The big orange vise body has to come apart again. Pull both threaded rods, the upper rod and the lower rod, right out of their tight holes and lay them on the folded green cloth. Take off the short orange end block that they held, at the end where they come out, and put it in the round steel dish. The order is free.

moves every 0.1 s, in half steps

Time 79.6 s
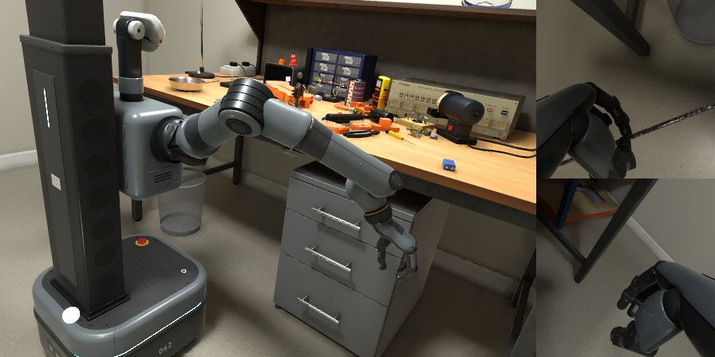C523 R590628442500600500589500455024t517527623i525567624m506567625r486567621e493539431 L342681630493585449525451416000t517463607i524447609m506455564r486457557e318554594

R500450500e496456498 L500450500e499452496
R500450500e497456500 L500450500e500452497
R500456500e500458500 L499456498e500456500
R500460500e500458500 L502458499e500458500
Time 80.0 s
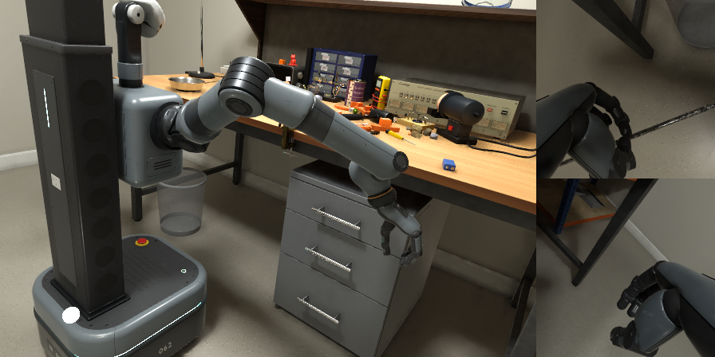C523 R590618442500600500589500455024t517527623i525567624m506567625r486567621e493529431 L342671630493585449525451416000t517463607i524447609m506455564r486457557e318544594

R500460500e500458500 L501458502e500458500
R500458500e500458500 L500458500e500458500
R500458500e500458500 L500460500e500460500
R500458500e500458500 L500458500e500458500
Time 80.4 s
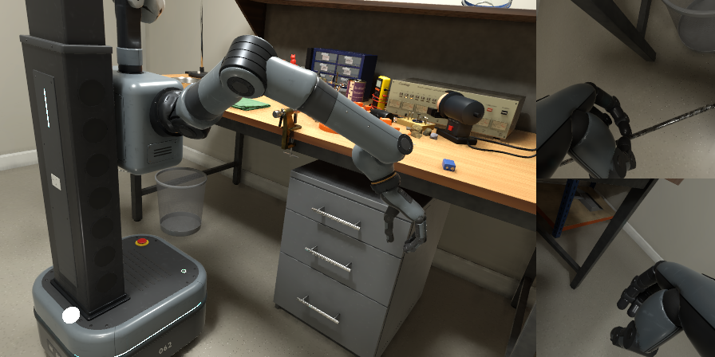C523 R590608442500600500589500455024t517527623i525567624m506567625r486567621e493520431 L342662630493585448525451416000t517463607i524447609m506455564r486457557e318535594

R500460500e500458500 L500460500e500458500
R500460500e500458500 L500458500e500458500
R500460500e500458500 L500458500e500458500
R500456500e500458500 L500456500e500456500
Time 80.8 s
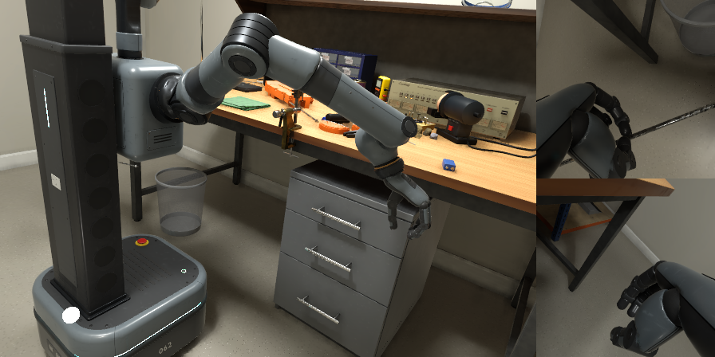C523 R590599442500600500589500455024t517527623i525567624m506567625r486567621e493511431 L342653630493585448525451416000t517463607i524447609m506455564r486457557e318526594

R500458500e500458500 L500460500e500458500
R500460500e500458500 L500460500e500460500
R500458500e500458500 L500458500e499458498
R500458500e500458500 L500456500e500456500
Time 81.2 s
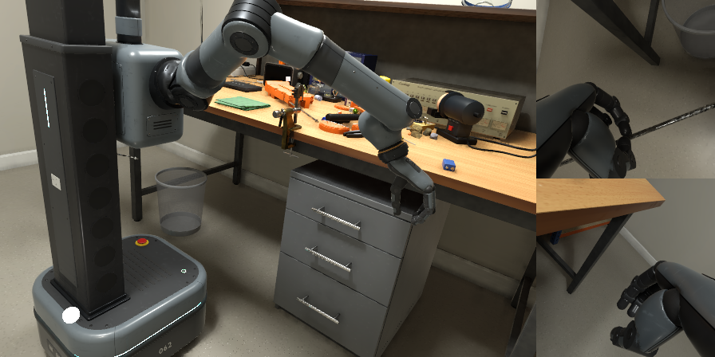C523 R590590442500600500589500455024t517527623i525567624m506567625r486567621e493502431 L342643630493585449525451416000t517463607i524447609m506455564r486457557e318517594

R500460500e500460500 L500460500e500460500
R500462500e500460500 L500462500e500462500
R500462500e500460500 L501460502e500460500
R500458500e499458498 L500456500e500458500
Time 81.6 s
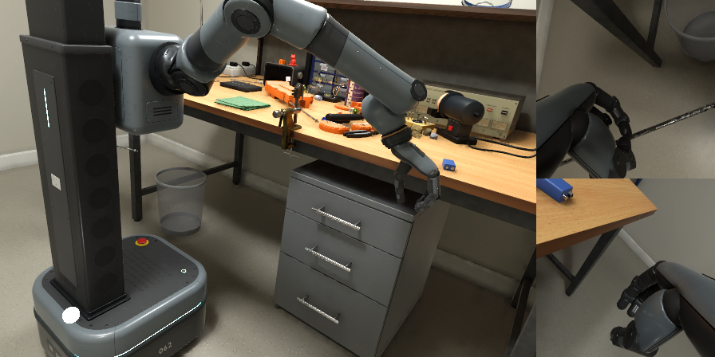C523 R590581442500600500589500455024t517527623i525567624m506567625r486567621e493493431 L342635630493585448525451416000t517463607i524447609m506455564r486457557e318508594

R500454500e499456498 L499454498e499456498
R500452500e498454501 L500454500e500454500
R500458500e500458500 L500460500t500497499i500506496e501458502
R500460500e500458500 L499458498e500458500
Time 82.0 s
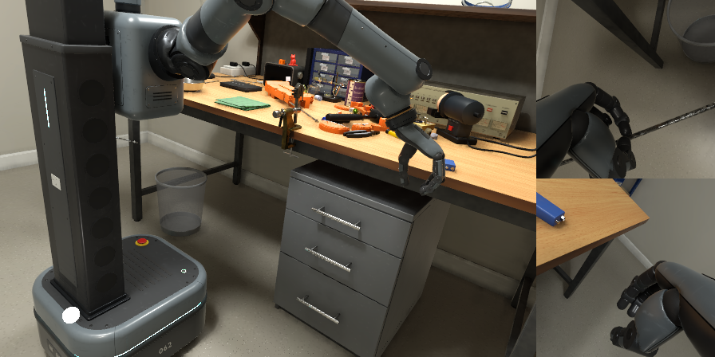C523 R590572442500600500589500455024t517527623i525567624m506567625r486567621e493483431 L342625630493585448525451416000t517463607i524447609m506455564r486457557e318498594

R500458500e500458500 L500456500e500458500
R499458498e500458500 L500456500e500458500
R499458498e500458500 L500458500e500458500
R500460500e500458500 L500460500e500460500
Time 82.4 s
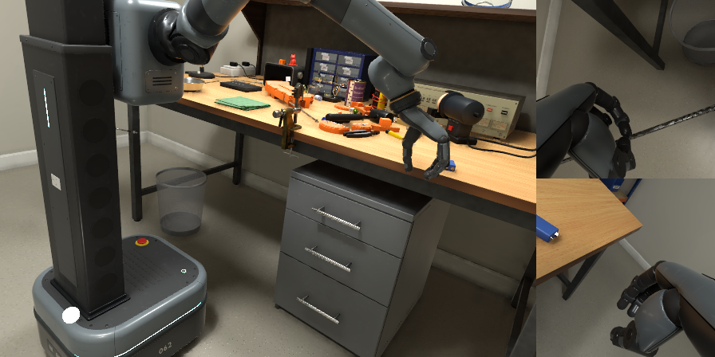C523 R590562442500600500589500455024t517527623i525567624m506567625r486567621e493474431 L342616630493585448525451416000t517463607i524447609m506455564r486457557e318489593

R501458502e500458500 L500458500e500458500
R500460500e500458500 L501460502e501460502
R500460500e500458500 L500460500e501460502
R500458500e500458500 L500458500e500458500
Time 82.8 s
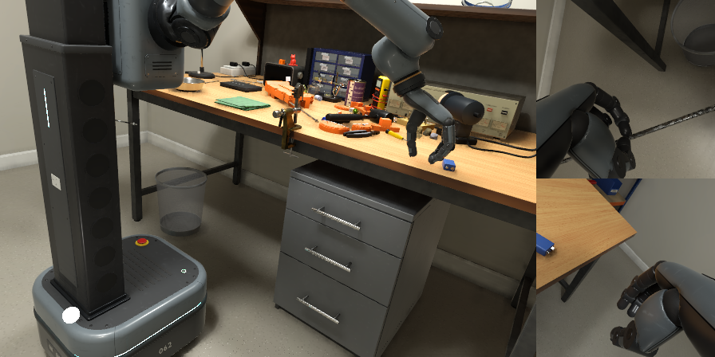C523 R590553442500600500589500455024t517527623i525567624m506567625r486567621e493465431 L342607630493585448525451416000t517463607i524447609m506455564r486457557e318480594

R500458500e500458500 L500458500e500458500
R500456500e500458500 L500456500e499456498
R500458500e500458500 L500458500e500458500
R500462500e503460500 L500462500e501460502
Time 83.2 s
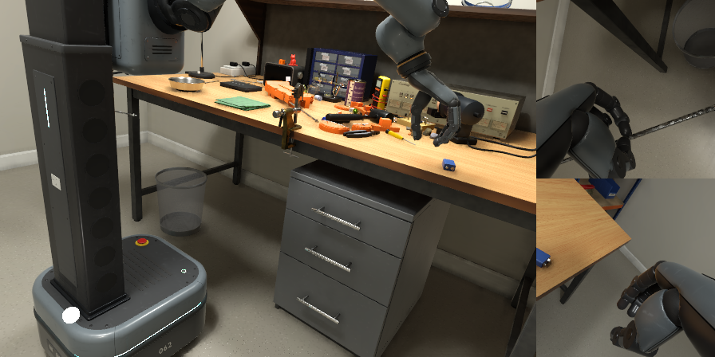C523 R590544442500600500589500455024t517527623i525567624m506567625r486567621e493456431 L342598630493585449525451416000t517463607i524447609m506455564r486457557e318471594

R500470500e504462502 L500468500e501466504
R500476500e504468502 L500474500e501472504
R500480500e503478500 L500482500e500480503
R500486500e500486500 L500488500e500488500
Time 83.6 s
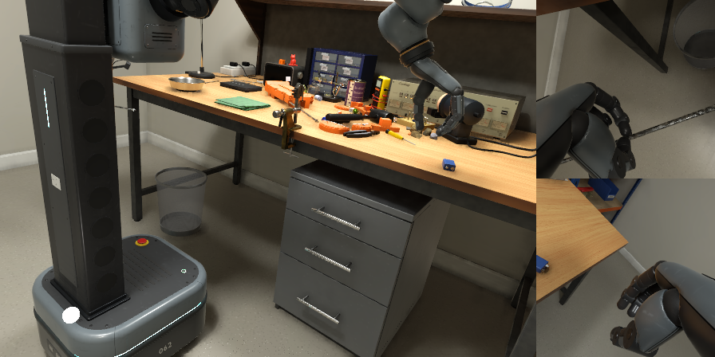C523 R590539442500600500589500455024t517527623i525567624m506567625r486567621e493449431 L342593630493585448525451416000t517463607i524447609m506455564r486457557e318465595

hold
hold
hold
hold
R505496524500496500500 L506476508496504501500
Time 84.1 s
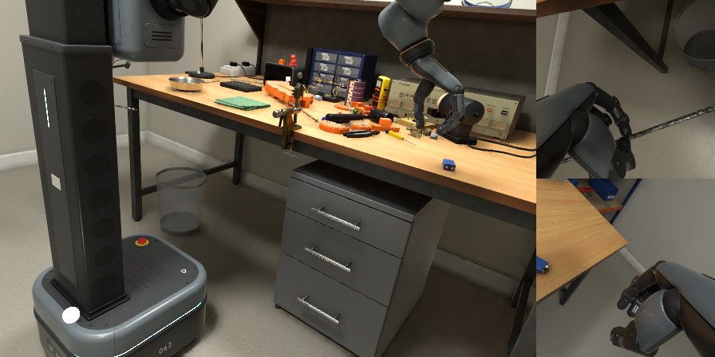C523 R590539442500600500589500455024t517527623i525567624m506567625r486567621e493448431 L342592630493585448524451416000t517463607i524447609m506455564r486457557e318464594

R510492550500490500500 L514450519490510503500
R515492571500486500500 L523428530482514506500
R519492583500484500500 L529414536478516507500
R520490590500482500500 L533404541476518508500
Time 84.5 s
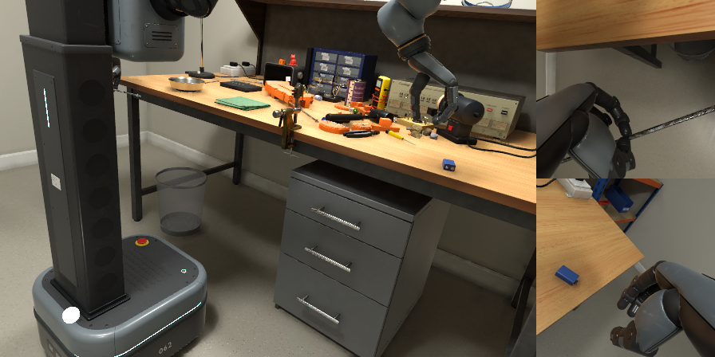C523 R593537459500600500594500465024t517527623i525567624m506567625r486567621e497450433 L347576637484577439518441421000t517463607i524447609m506455564r486457557e319461593

R518488588500482500500 L535402541475518506500
R518488588502482499500 L540408547473520507500
R518488588502482499500 L543418555473522507500
R517490590500482500500 L552432566481524504500
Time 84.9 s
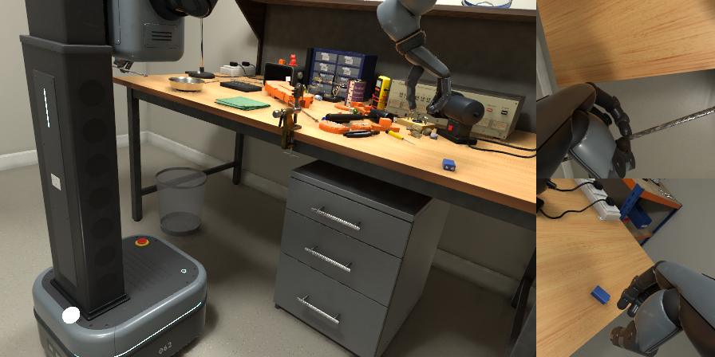C523 R597534478500600500598500479024t517527623i525567624m506567625r486567621e504454435 L355556648469564430509429431000t517463607i524447609m506455564r486457557e321465599

R512490590500482500500 L558448574490528503500
R510490590500482500500 L562464581497530502500e547546557
R505490591500480500500 L566478583498530501500e561542559
R500492590500480500500 L572488576500530500500e566546555
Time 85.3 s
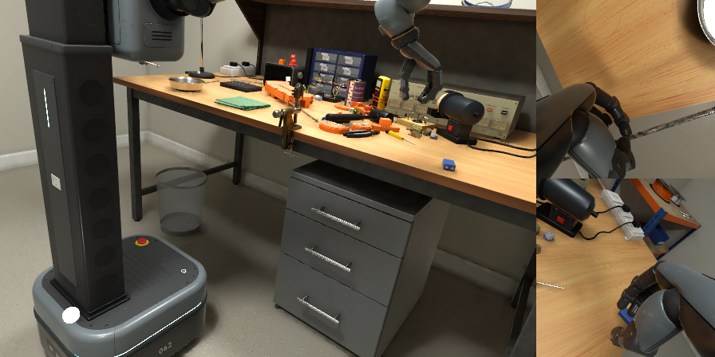C523 R599532498500600500600500493024t517527623i525567624m506567625r486567621e512460440 L368549665454562436495426432000t517463607i524447609m506455564r486457557e331475611

R494494592502482499500 L577494570503528498500e567540547
R490492590502484499500 L575496557510522487500e547526530
R484494586500486500500 L575496547518520477500e526510515
R478492588500488500500 L577498537520518473500e516506508
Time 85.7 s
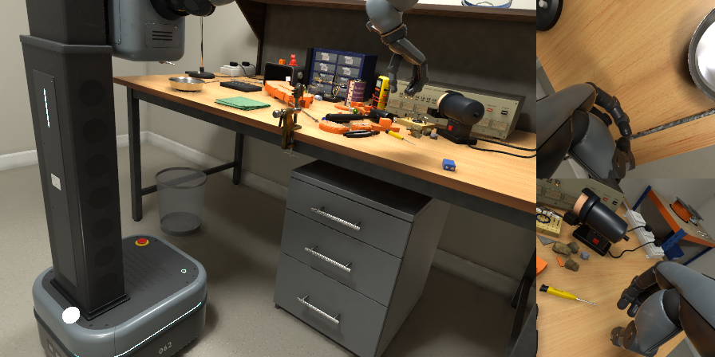C523 R596531517500600500600500504024t517527623i525567624m506567625r486567621e518465445 L385548678452572450475434429000t517463607i524447609m506455564r486457557e342481618

R473496587500488500500 L583500531521516472500
R472496586500490500500 L584500530521516472500
R465498583500490500500e523514538 L585502527520516470500
R459498583502490499500 L585502527520516470500
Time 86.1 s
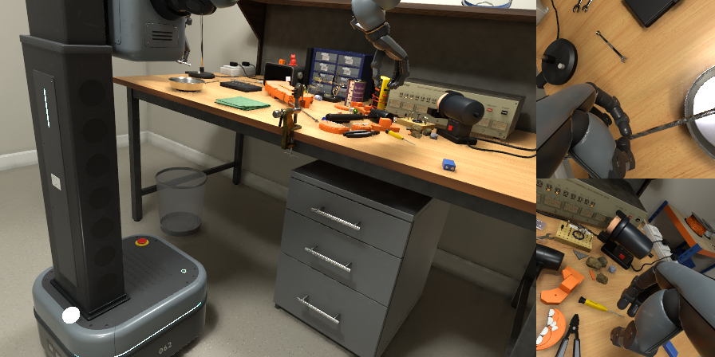C523 R589530536500600500599500512024t517527623i525567624m506567625r486567621e524470453 L404549684463587466454452426000t517463607i524447609m506455564r486457557e346483620

R458498581502490499500 L583502528520516470500
R456500578500490500500 L585502527520516470500
R455500576500490500500 L585504527521516472500
R453500577500490500500 L582506524520516470500
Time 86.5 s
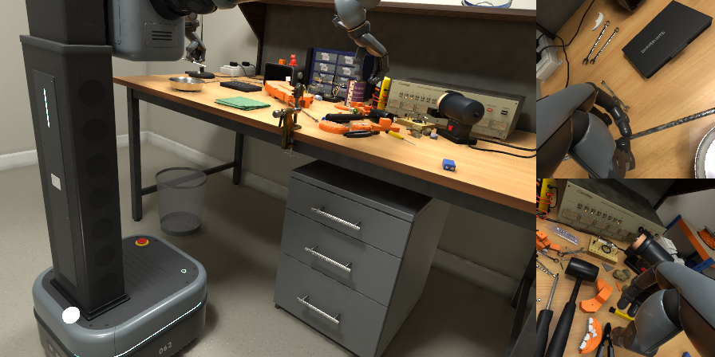C523 R580530554500600500598500520024t517527623i525567624m506567625r486567621e528473462 L424550691479596483437474427000t517463607i524447609m506455564r486457557e350487621

R452500580500492500500 L579504519522516469500
R452498580500492500500 L572504506522516469500
R453500577500490500500 L568506494519516471500
R452500576500490500500 L566506478516512478500e500512500
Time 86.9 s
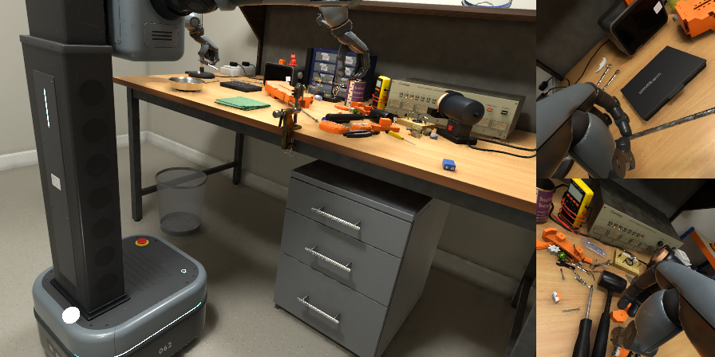C523 R569530571500600500596500526024t517527623i525567624m506567625r486567621e531477474 L440551692499600498425498433000t517463607i524447609m506455564r486457557e351491621

R455500573500490500500 L563508461509508486500e503510500
R464500559500492500500 L559510436504504492500e499510498
R473500545 L556512414500502497500
R487500522502498499500 L547510403
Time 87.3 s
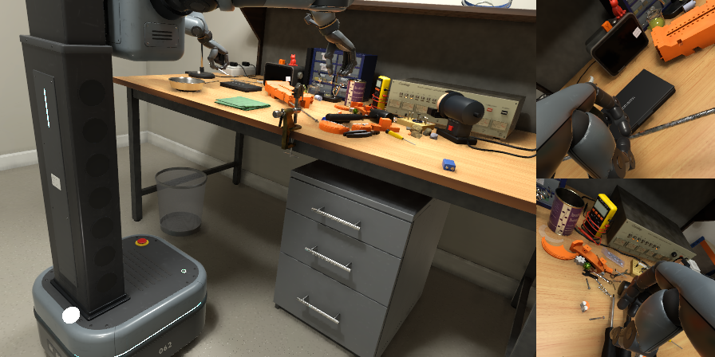C523 R562531583500600499595500531024t517527623i525567624m506567625r486567621e532479485 L453553677503600501424503436000t517463607i524447609m506455564r486457557e352493621

L539510399
R499498498 L535508397500502503500
L535510397
L535510397
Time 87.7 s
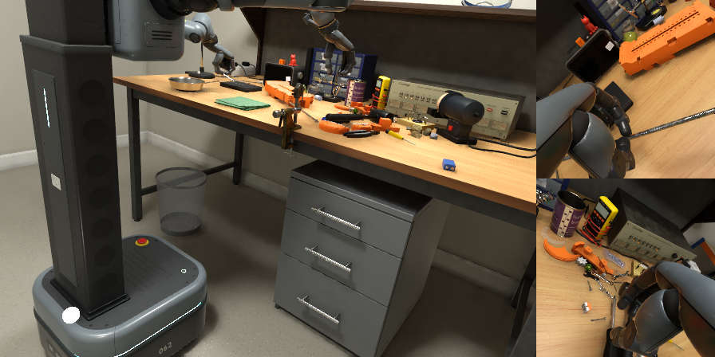C523 R562530583501600500595499531024t517527623i525567624m506567625r486567621e532479486 L461555654502600501423503436000t517463607i524447609m506455564r486457557e351497621

L535512397498500501500e517518502
L535510397
L535510397498502501500
L535512397
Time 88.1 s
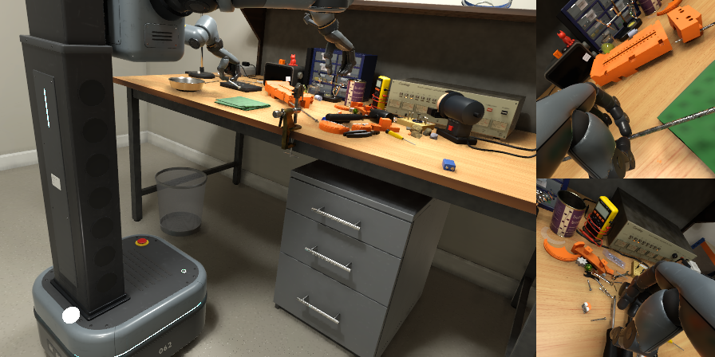C523 R562530583501600500595499531024t517527623i525567624m506567625r486567621e532480486 L468557631502600501423502436000t517463607i524447609m506455564r486457557e356502621

L534512398500502503500
L535510399e550530500
L534508408498502501500e553526498
L525506426
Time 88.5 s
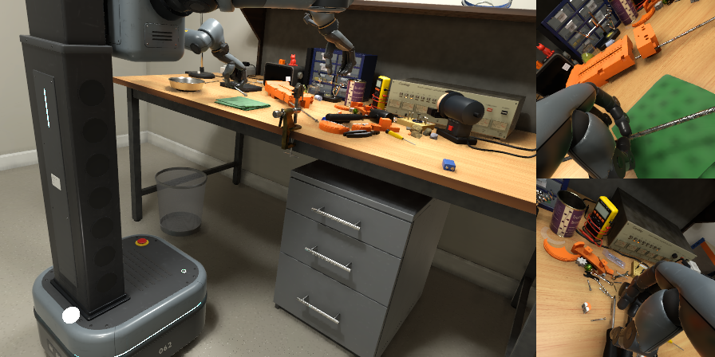C523 R562530583501600500595499531024t517527623i525567624m506567625r486567621e532479486 L475559611501600500422501437000t517463607i524447609m506455564r486457557e366510621

L516504451498500501500
L508502474
hold
hold
hold
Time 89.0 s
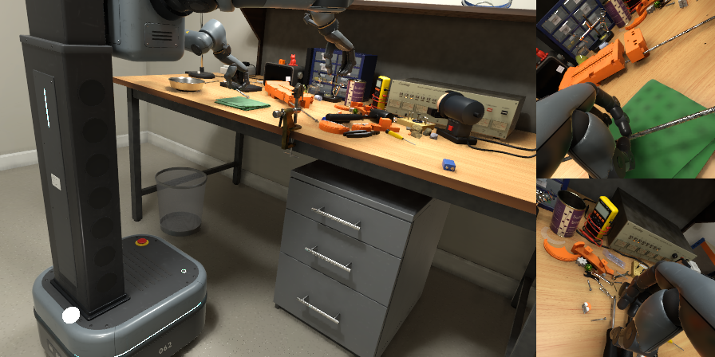C523 R562530583501600500595499531024t517527623i525567624m506567625r486567621e532479486 L477560606500600500422500437000t517463607i524447609m506455564r486457557e370512620

hold
L506512498
L514524495
L515526496
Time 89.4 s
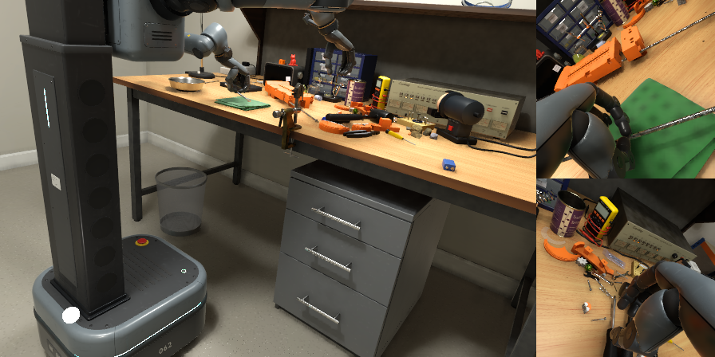C523 R562530583501600500595499531024t517527623i525567624m506567625r486567621e532479486 L478563605500600500422500437000t517463607i524447609m506455564r486457557e371514619

L510522497
L503522498
L500518497t501498500i500504497
L500510500t500499500i500502499
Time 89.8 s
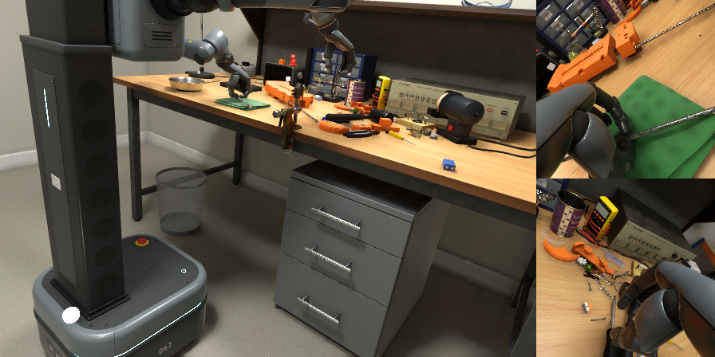C523 R562530583501600500595499531024t517527623i525567624m506567625r486567621e532479486 L479567605500600500422500437000t517463607i524447609m506455564r486457557e373516618

Lt500501500i500499500
Lt500502500i500498500
hold
Li500497500m500501503r500501502
Lt500501500i500496500m500501506r500501505
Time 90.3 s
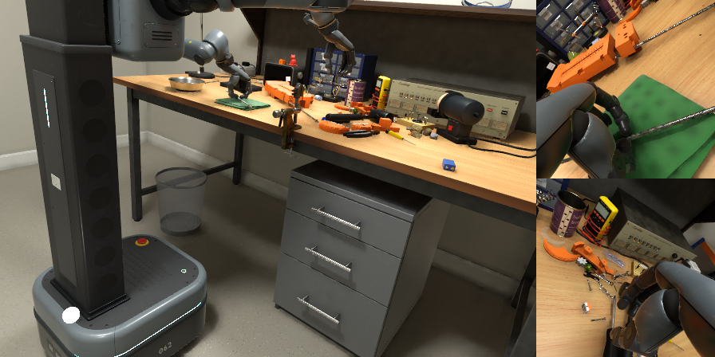C523 R562530583501600500595499531024t517527623i525567624m506567625r486567621e532479486 L479568605500600500422500437000t517465607i525445609m506455564r486457557e373516618

Lt500502500i500496500m500502507r500501505
Lm500500507r500501505
L500498500t501501500m500500505r500501505
Lt500502500i500498500r500501504
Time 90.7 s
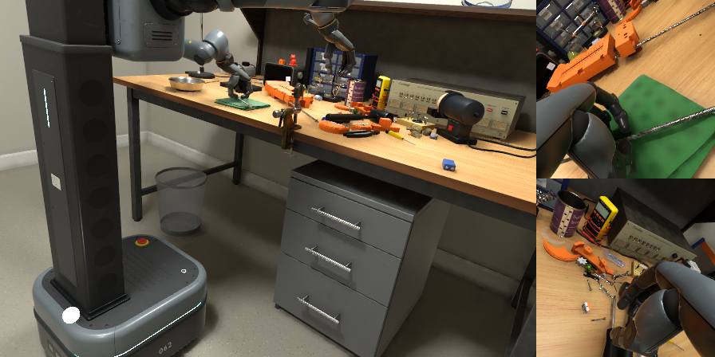C523 R562530583501600500595499531024t517527623i525567624m506567625r486567621e532479486 L479567605500600500422500437001t517466607i525441609m506456573r487459564e373516618

Lt500503500i500497500
L500498500m500500501
L500496500t500505501i500495500
R497502500 L500492500r500500501
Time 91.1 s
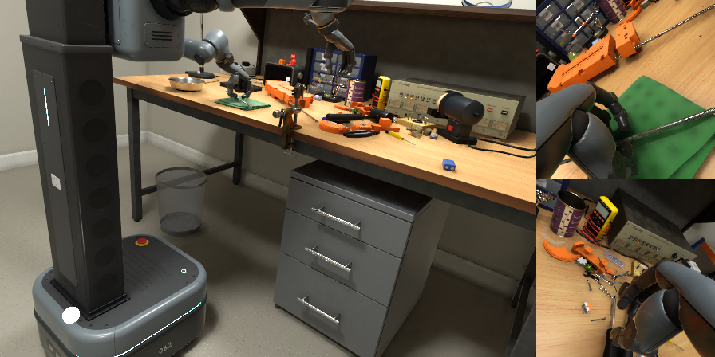C523 R562530583501600500595499531024t517527623i525567624m506567625r486567621e532479486 L480567605500600500422500437006t517470607i525438609m506456575r487459566e373516618

R482514509501498502500 L498476501
R463526517 L501458502e503476510
R450536523498496501500 L508444504
R444542525498494501500 L517442510
